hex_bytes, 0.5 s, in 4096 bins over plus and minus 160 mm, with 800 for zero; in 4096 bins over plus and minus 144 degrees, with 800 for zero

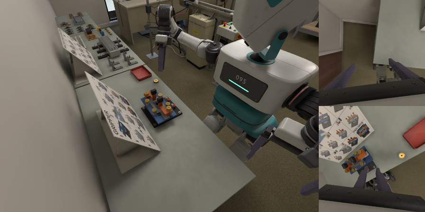R -13 458 708, -11 94 -31, 22 33 92, 30. L 303 444 154, 0 100 0, -70 0 71, 128. Base. Camera 651, -4 73 68, 100 5 0

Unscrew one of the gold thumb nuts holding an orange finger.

8655DC8F57DA79A8EAC34800800800800800800000800800800
